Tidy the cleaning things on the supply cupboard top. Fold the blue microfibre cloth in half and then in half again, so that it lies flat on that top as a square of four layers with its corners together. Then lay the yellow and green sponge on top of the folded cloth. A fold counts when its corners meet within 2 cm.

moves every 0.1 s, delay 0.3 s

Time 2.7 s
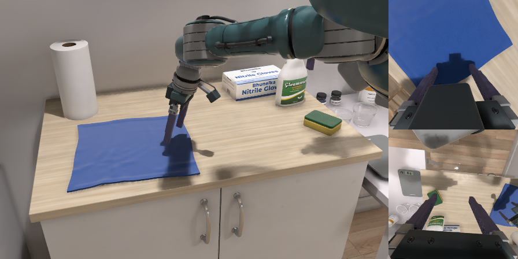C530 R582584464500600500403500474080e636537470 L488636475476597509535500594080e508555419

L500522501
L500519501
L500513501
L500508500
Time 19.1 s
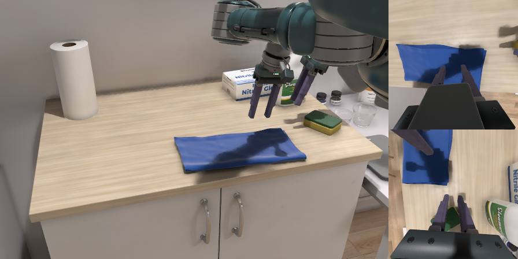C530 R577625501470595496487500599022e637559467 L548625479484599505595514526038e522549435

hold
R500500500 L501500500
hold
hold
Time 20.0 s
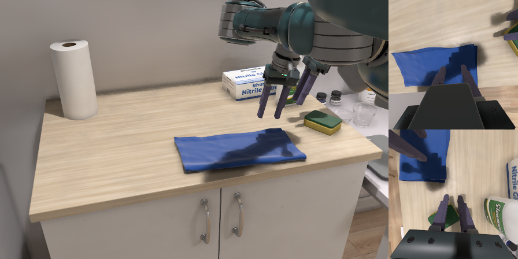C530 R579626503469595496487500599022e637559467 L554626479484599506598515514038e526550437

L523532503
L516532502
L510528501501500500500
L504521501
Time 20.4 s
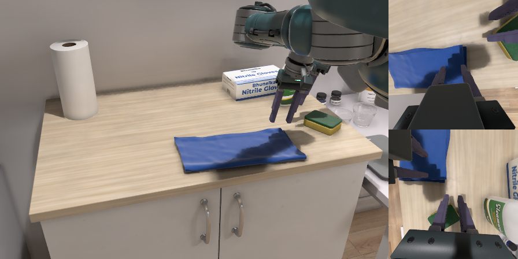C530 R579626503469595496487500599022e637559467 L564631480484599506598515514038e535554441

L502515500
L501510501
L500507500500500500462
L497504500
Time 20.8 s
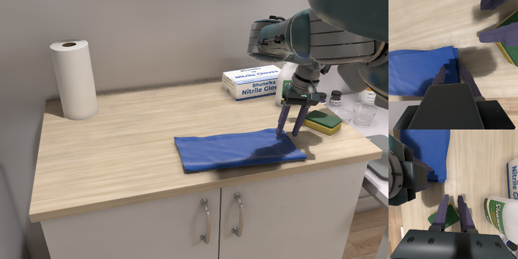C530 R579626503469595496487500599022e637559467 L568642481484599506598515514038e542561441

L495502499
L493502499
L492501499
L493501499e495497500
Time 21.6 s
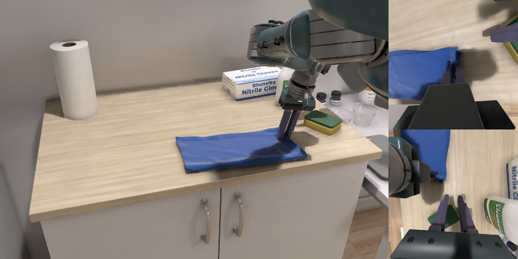C530 R579626503469595496487500599022e637559467 L566645481484598507598515514007e541562440

L496494497500500499500
L492484496500500497500
L486473494501500496500
L482467494501500495500
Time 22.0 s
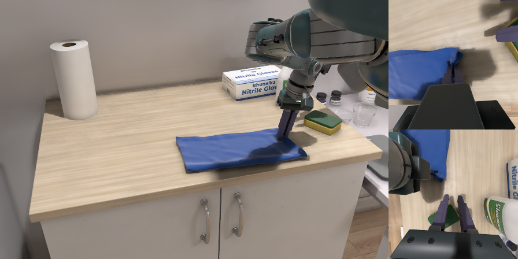C530 R579626503469595496487500599022e637559467 L565645480484598507598515514005e540561440

L475463492500500495500
L469462492500500494500
L462463491500500494500
L459468491500500494500
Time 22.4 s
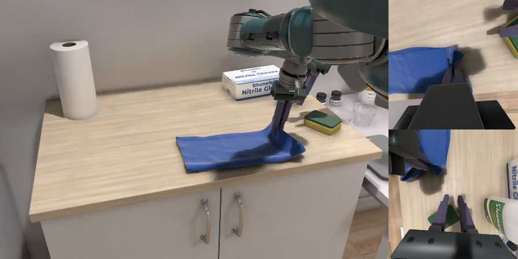C530 R579626503469595496487500599022e637559467 L560635478489599508598510514005e530556438

L455474491500500494500
L452480491501500493500e468487466
L450488492501500493500e473489467
L449495493501500493500
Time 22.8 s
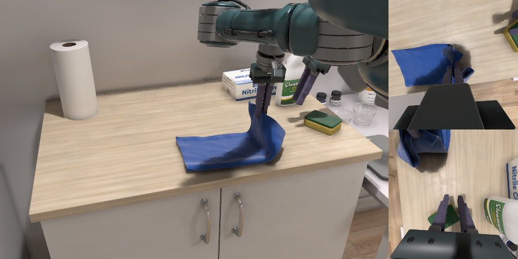C530 R579626503469595496487500599022e637559467 L546621475497600509599502514005e515549429

L448504494501500494500
L449510495501500494500
L451519496501500493500
L455525498501500493500
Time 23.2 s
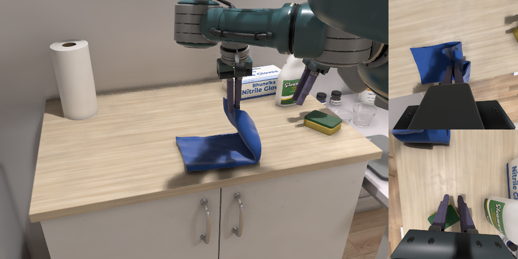C530 R579626503469595496487500599022e637560467 L527617472506599510599493514005e504545417

L461530499502500494500
L469531500502500495500
L476530501501500496500
L482527502501500496500
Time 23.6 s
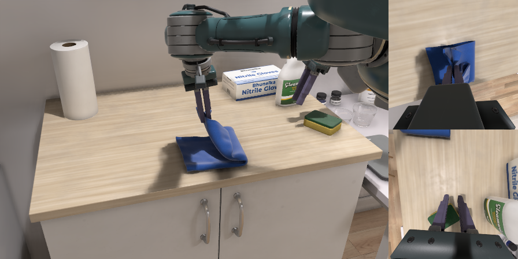C530 R579626503469595496487500599022e637560467 L509625470515598511598484514005e502548411

L488522502501500497500
L492517501
L496510501
hold
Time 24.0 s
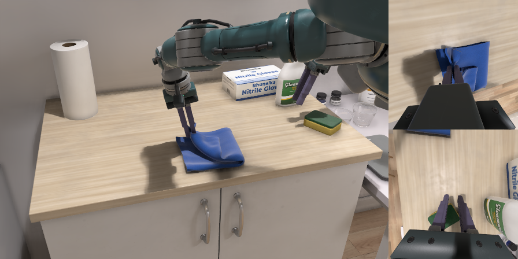C530 R579626503469595496487500599022e637560467 L500635471520597512597478514005e505555414

L499501500500500499500
hold
hold
hold
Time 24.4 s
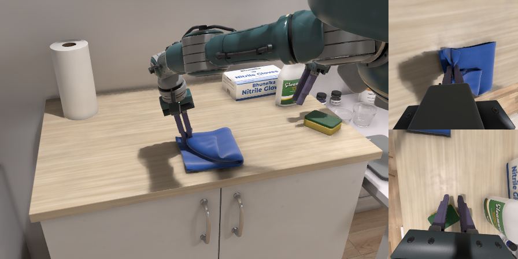C530 R579626503469595496487500599022e637560467 L498639471521597513596477514005e508559417

L501500500500500500521
hold
hold
hold
hold
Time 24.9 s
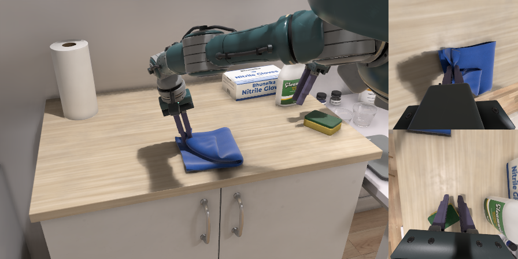C530 R579626503469595496487500599022e637560467 L498639471522597513596477514005e508559418

hold
hold
hold
hold
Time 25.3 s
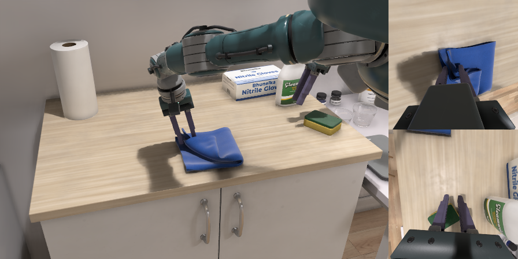C530 R579626503469595496487500599022e637560467 L498639471522597513596477514026e508559418

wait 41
L499499500
L498494500
L496486500
L496477500
L499470501500500500490
L511471504500500500482
L524476508e493483495
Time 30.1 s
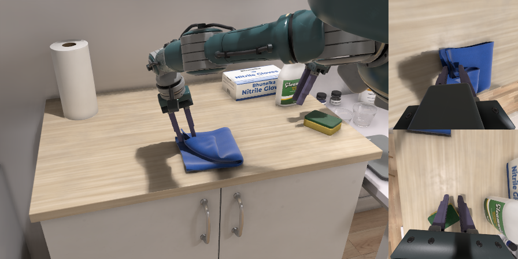C530 R579626503469595496487500599022e637560467 L497636471522597513596477514026e507558417

L534489509
L539500509
L539513506
L537521504
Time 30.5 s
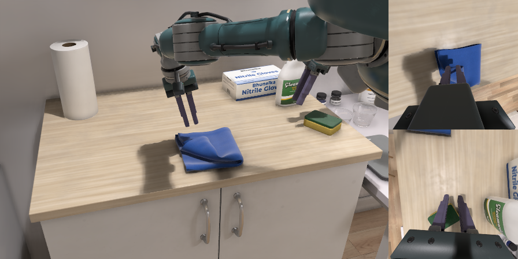C530 R579626503469595496487500599022e637560467 L502626473521597513596477514008e504552414

L527529499
L516533494
L499527484
L485514474
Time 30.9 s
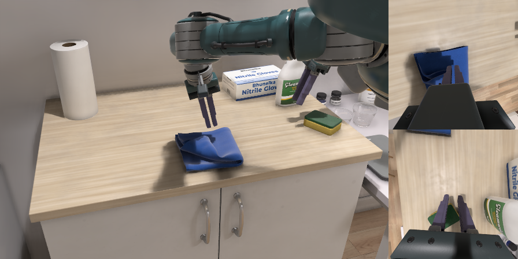C530 R579626503469595496487500599022e637560467 L516631475521597513596477514006e505552415

L476502468
L473497466
L474495466
L474494466
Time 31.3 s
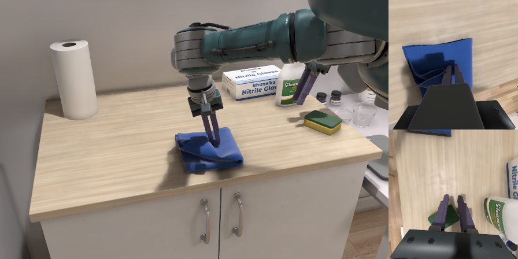C530 R579626503469595496487500599022e637559467 L516639469522597513596477514006e504556413

L475493467
L476492469
L479491473
L482492477
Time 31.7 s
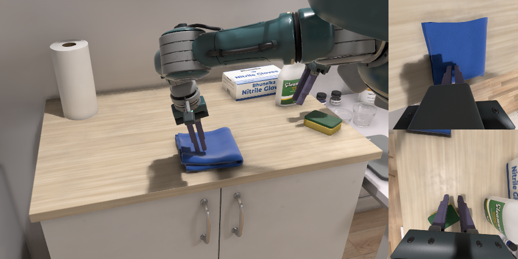C530 R579626503469595496487500599022e637559467 L506637456521597513596477514006e499553401

L490500487
L497510495
L502516502
L503516504
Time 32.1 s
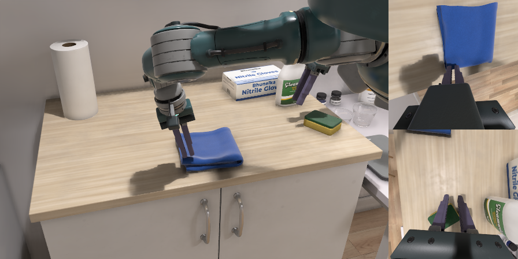C530 R579626503469595496487500599022e637560467 L498634446522597513596477514006e497550391

L503511504
hold
hold
hold
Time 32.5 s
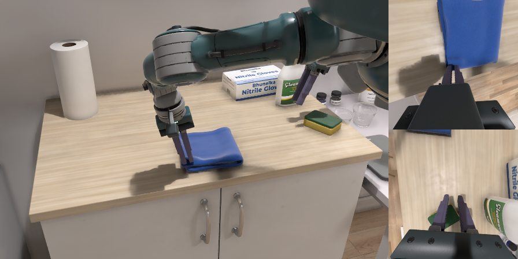C530 R579626503469595496487500599022e637560467 L499640446522597513596476514006e497552392

hold
R505497500500500500504 L503489501500498500500e498490498
R511494500 L507477503500496501500e497487492
R518491499 L518467510500494501500e497485491
R521489499499501500500 L530465514500493501540
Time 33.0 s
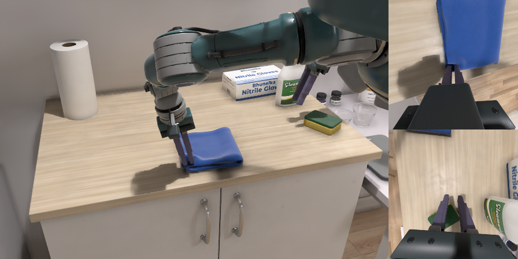C530 R579626503469595496487500599022e637559467 L499640447522597513596477514006e497553393

R524487499 L541466520500492501540
R524485499 L546470522500491501540
R525484498 L550474525500491501540
R525484499 L551477525500491501540
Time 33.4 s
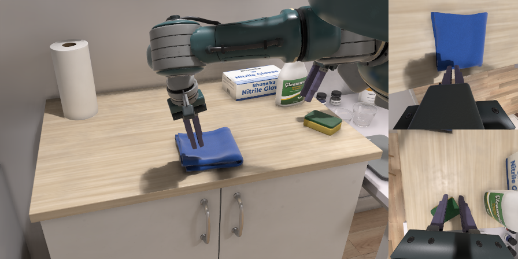C530 R586622502469595496488500599026e645559468 L507628450519597515595478521006e496548391

R525484499 L552480525500491501540
R524484499500500501500 L553482526500491501540e511497540
R524484498e524498497 L554483526500491500540
R524484499499501501500 L553485526500491501534
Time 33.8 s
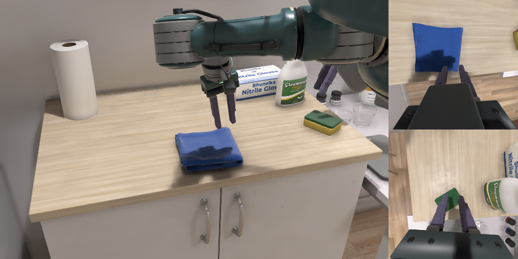C530 R595617502469595496488500599026e656557469 L525618460515597517593480532032e497547397

R524485498499501500500 L554486526501491501500
R525485499 L554487527501491501500
R526485499 L555488527501491501500
R526486499 L554490526500491501500
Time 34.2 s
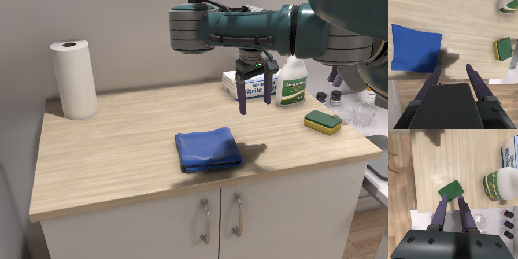C530 R604610502468595496489500599026e665556468 L545612469511598518589482543068e502546413

R526488498 L555491526500492501500e547496540
R527489498499501500500 L555492527501492501500e552496536
R528491498 L555494527501492501500e555496530
R528492499 L554495526501491501500e559497525
